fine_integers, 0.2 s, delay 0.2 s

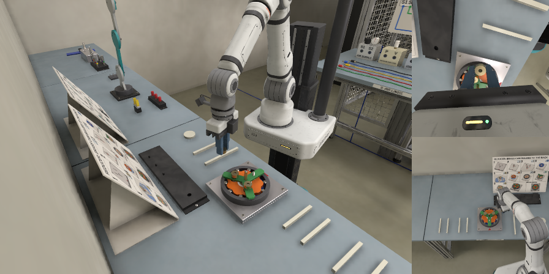R 516 39 127, 0 0 -100, -100 -8 0, 24. Camera 1033 436 619, -61 -55 -56, -65 76 -4
51553,3865,12671,23101,-21278,72,2357

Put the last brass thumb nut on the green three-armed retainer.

49591,13220,11549,27740,-14797,18,1010
